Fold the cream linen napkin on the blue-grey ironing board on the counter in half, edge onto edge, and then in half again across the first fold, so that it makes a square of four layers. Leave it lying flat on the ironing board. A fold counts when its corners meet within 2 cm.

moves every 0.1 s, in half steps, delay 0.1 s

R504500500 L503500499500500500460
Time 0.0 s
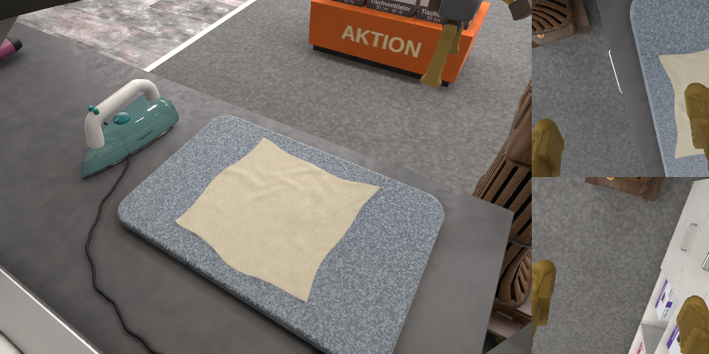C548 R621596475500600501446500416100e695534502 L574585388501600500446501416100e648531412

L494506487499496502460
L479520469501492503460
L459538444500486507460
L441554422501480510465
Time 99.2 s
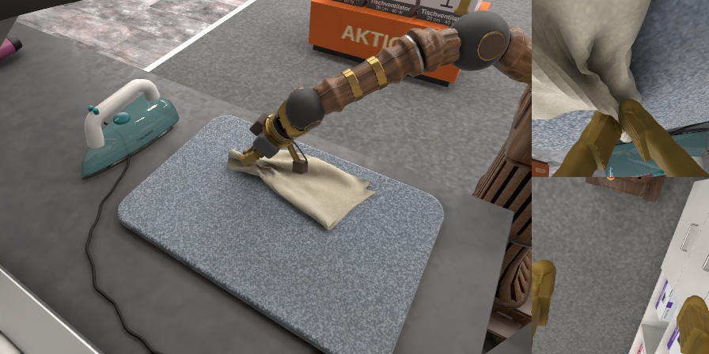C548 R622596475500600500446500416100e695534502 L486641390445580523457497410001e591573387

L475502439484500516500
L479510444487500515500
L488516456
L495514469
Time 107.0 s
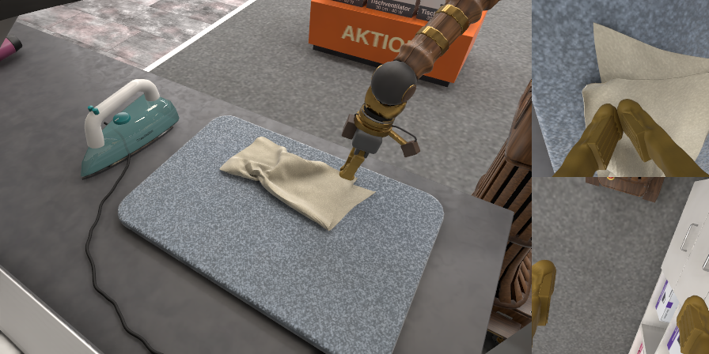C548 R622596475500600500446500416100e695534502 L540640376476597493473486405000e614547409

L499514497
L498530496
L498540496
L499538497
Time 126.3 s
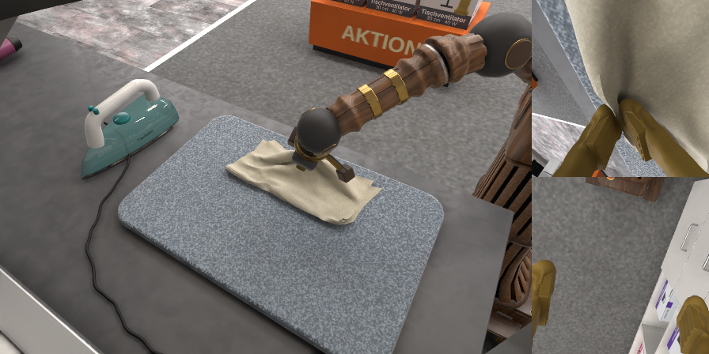C548 R622596475500600500446500416100e695533502 L521639390500583556452549427002e593569376

hold
hold
hold
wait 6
L505506499493500505500
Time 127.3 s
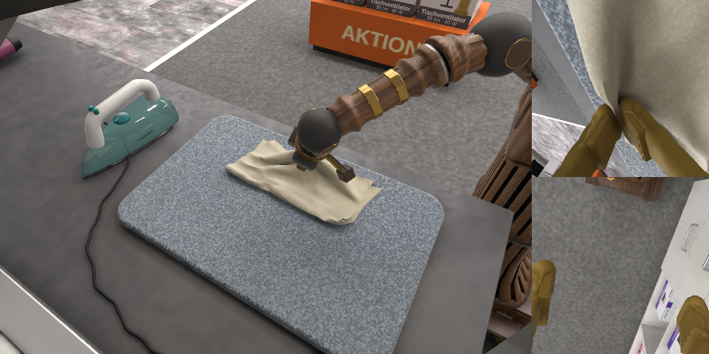C548 R622596475500600500446500416100e695533502 L521639390500583556452549427002e593569376

L504512498484500512500
L502520497473500519500
L500522496466500522500e500494567
L500522496463500525500e504492576
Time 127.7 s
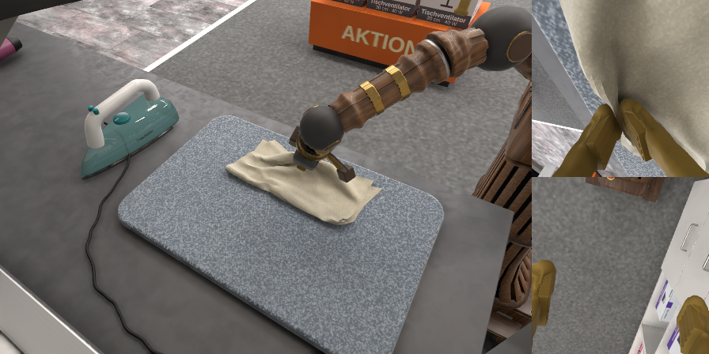C548 R622596475500600500446500416100e695533502 L520641389496586551450542425002e594566378

L502518497462500526500
L504514498463500525500
L505506499463500525524
L506498501463500525500
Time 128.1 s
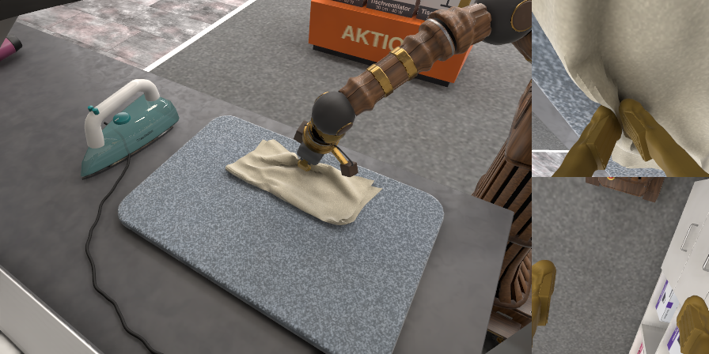C548 R622596475500600500446501416100e695534502 L520645389485593534446520419002e598560388

L509492505463500525500
L510482506464500523500
L509474505470500520500
L508468502479500513500
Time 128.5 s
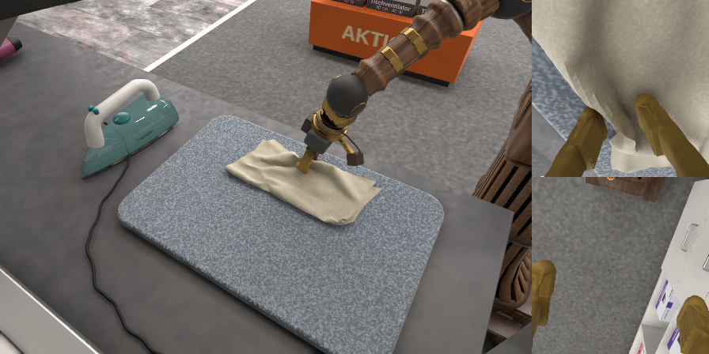C548 R622596475500600500446501416100e695534502 L521644390473595515444497417026e603555398

L506468501
L506476501
L504484500
hold
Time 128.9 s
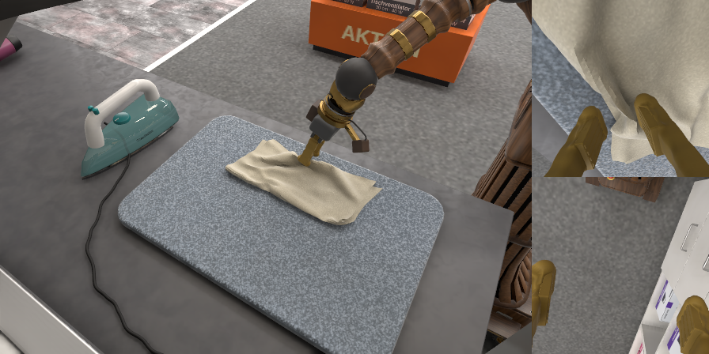C548 R622596475500600500446500416100e695534502 L521640391467594507445487418026e607552404

hold
hold
L503494511513500494474
L500492523525500485500
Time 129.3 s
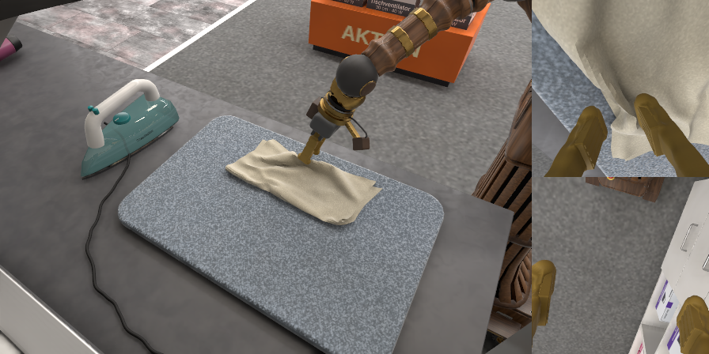C548 R622596475500600500446500416100e695534502 L521639391467594507445487418026e608552404

L499496534534498478500e449552473
L499508534535500476500e445560471
L502522524527500481500e448562479
L503532511
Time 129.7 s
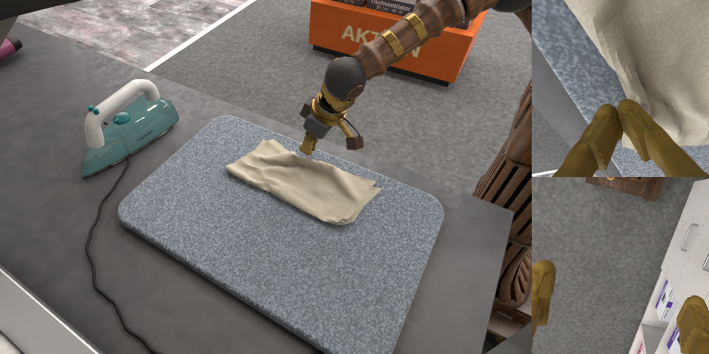C548 R622596475500600500446500416100e695533502 L521639396477595521445506417000e604554400

L499532495
L495526485
L491520476
L488516472
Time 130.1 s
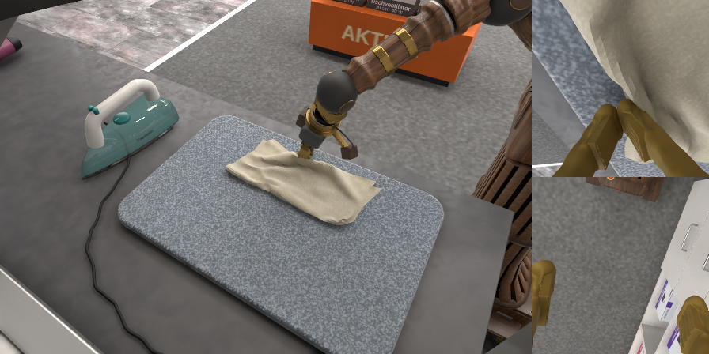C548 R622596475500600500446500416100e695533502 L520644396481595526445512417000e600558396

L488514472
L489512475
L494508483
L499504490
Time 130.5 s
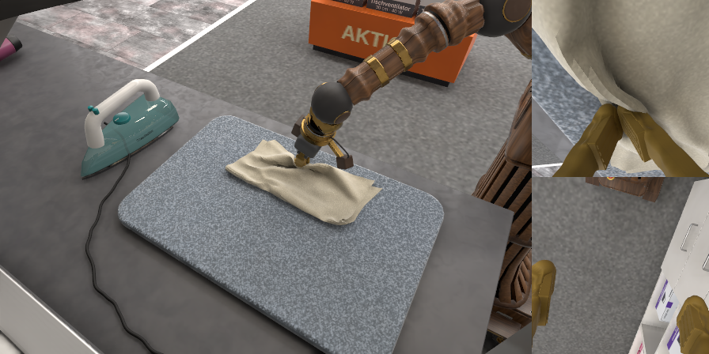C548 R622596475500600500446500416100e695533502 L517647392481595527445512417000e598561393

L505504499
L509504508
L517502519
L524502530
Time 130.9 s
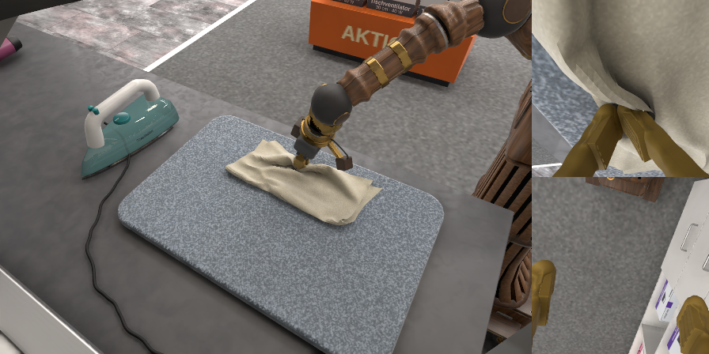C548 R622596475500600500446500416100e695533502 L517647392480594526445512417000e598561393

L529502538
L530502540
L526502536
L523502527
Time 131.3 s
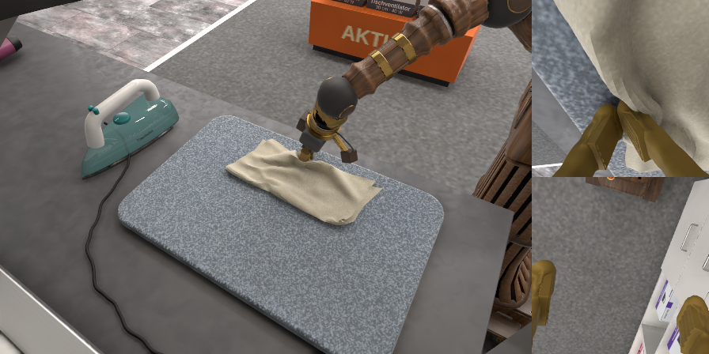C548 R622596475500600500446500416100e695533502 L521647397480595526445511417000e600559396

L515502518
L511502509
hold
hold
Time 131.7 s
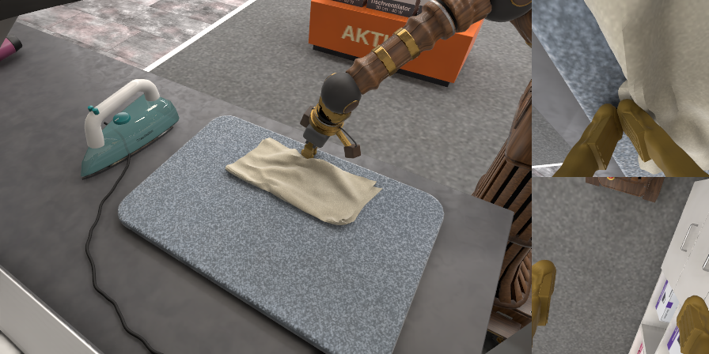C548 R622596475500600500446500416100e695533502 L522647400480594526445511417000e601557398

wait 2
L508502507
L511502513503500499500e484530523
L512502519
L514502520
hold
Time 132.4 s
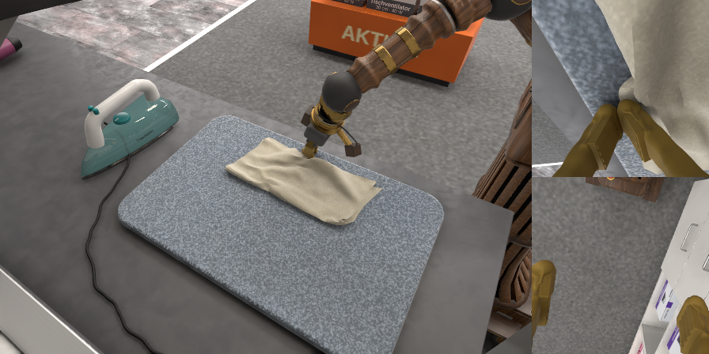C548 R622596475500600500446500416100e695533502 L523647401480594527445512417000e602557399

L509498508
L508488502
L509474496
L515456481
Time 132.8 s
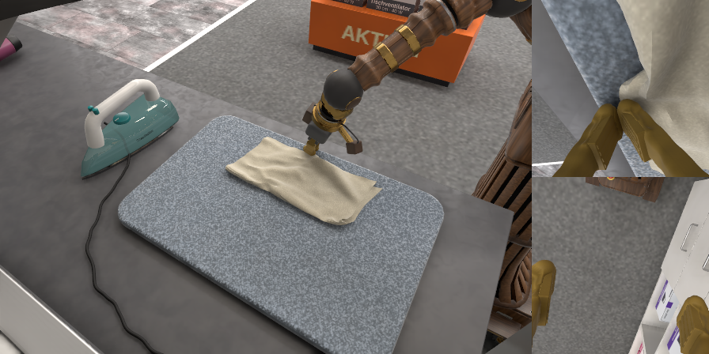C548 R622596475500600500446500416100e695533502 L524647403481594527445513417000e602556400

L525446466
L532452449
L534466441
L530480453
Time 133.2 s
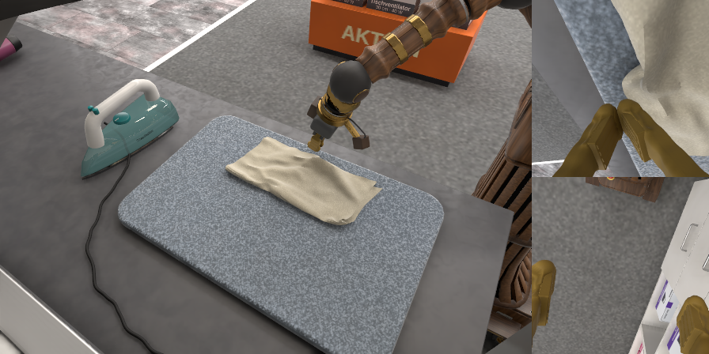C548 R622596475500600500446500416100e695533502 L526640400480594527445513417000e606552398

L518490469
hold
L506498494
hold
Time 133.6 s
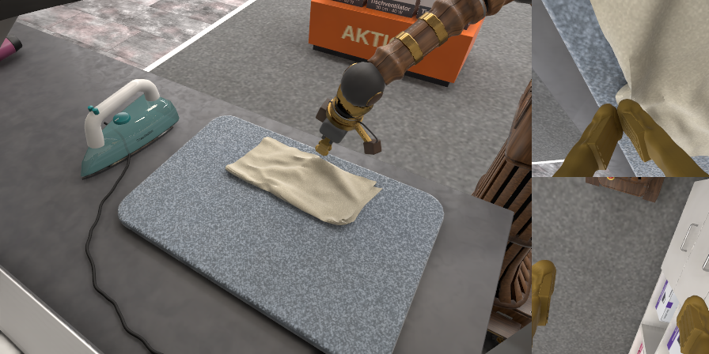C548 R622596475500600500446500416100e695533502 L529638394481594527445513417000e608549395

hold
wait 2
L513514505
L524528511498498499500
L523536513e480530530
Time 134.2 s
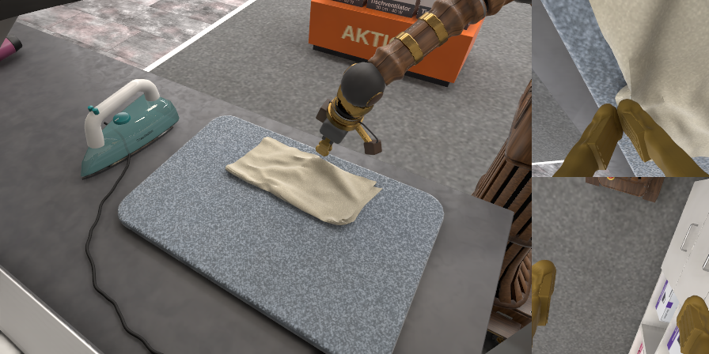C548 R622596475500600500446500416100e695533502 L530638394481594527445513417000e608549395

L516534509
L505526496499500502500
L498520487
L493516480
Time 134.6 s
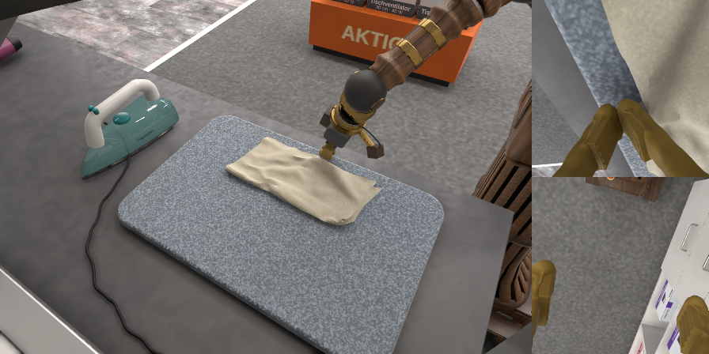C548 R622596475500600500446500416100e695533502 L532644396481595526446512417000e607550397

L490514478
L491512479
L494510483
hold
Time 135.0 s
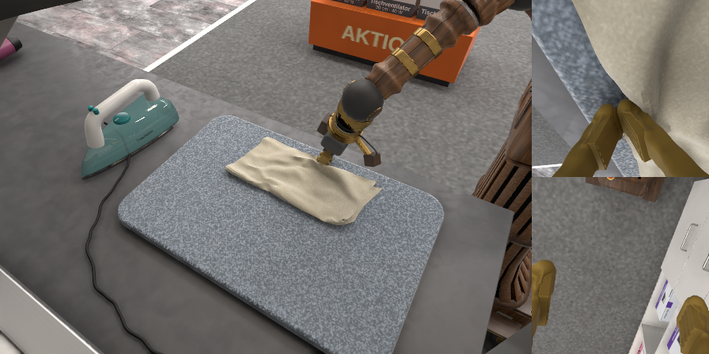C548 R622596475500600500446500416100e695533502 L530646393481594527445512417000e605552394

L502504497
L507502504
L510502510
L514502515
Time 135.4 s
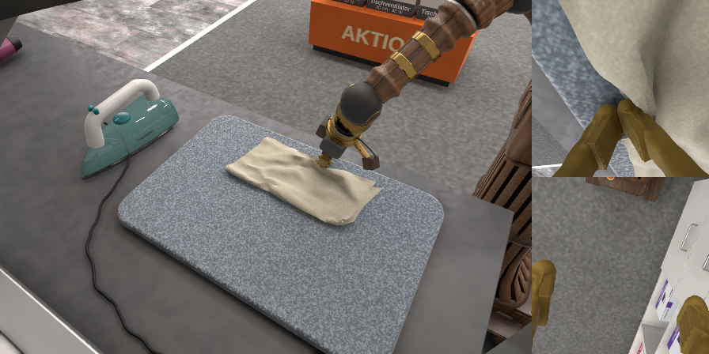C548 R622596475500600500446500416100e695533502 L530647392480594526445512417000e605552394

L514502515
L514500515
hold
L508490507
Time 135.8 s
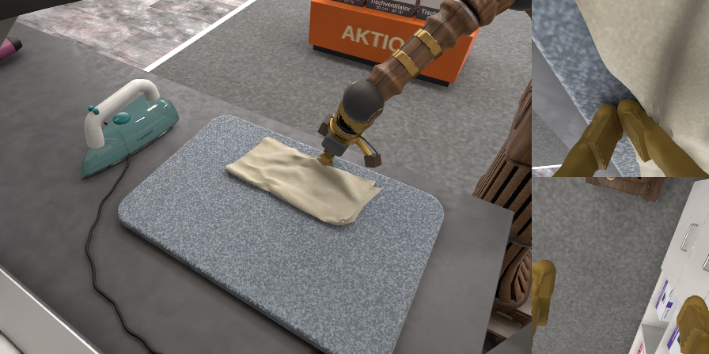C548 R622596475500600500446500416100e695533502 L531647394480595526445511417000e606551395

L504480505
L503460499
L502446497
L503452495e494512522
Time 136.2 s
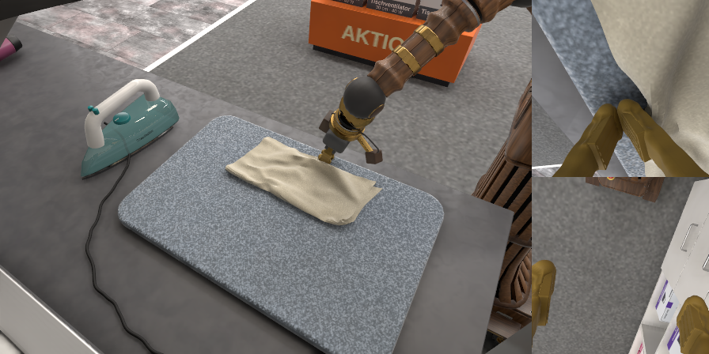C548 R622596475500600500446500416100e695533502 L532645395481595526445512417000e607550396

hold
hold
hold
hold
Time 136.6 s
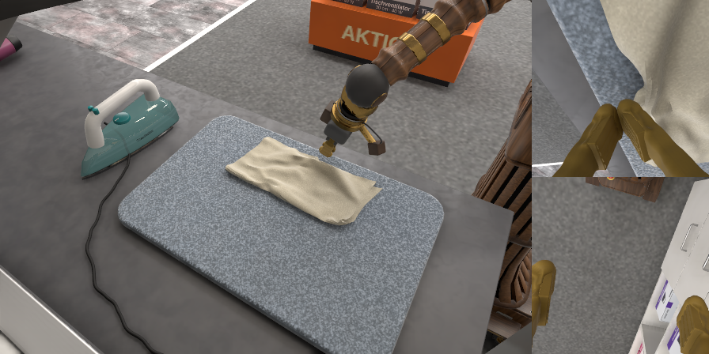C548 R622596475500600500446500416100e695534502 L532639394481594526445512417000e609548397

hold
hold
L505502487492502491500
L507508476483502478500
L507512467473504471500
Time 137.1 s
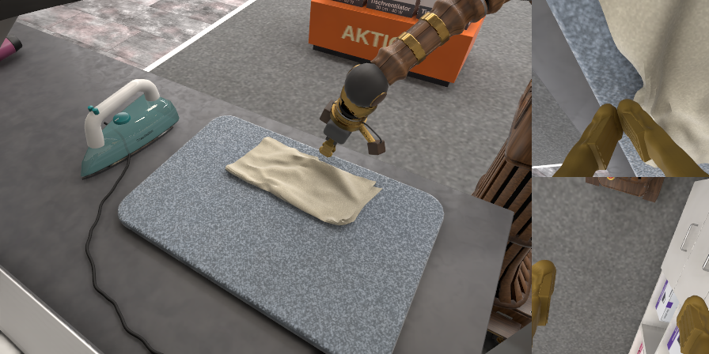C548 R622596475500600500446500416100e695534502 L532639394482595525445512417000e609549397

L508514466472504468500
L509516473479504476500
L506516482
L503516488
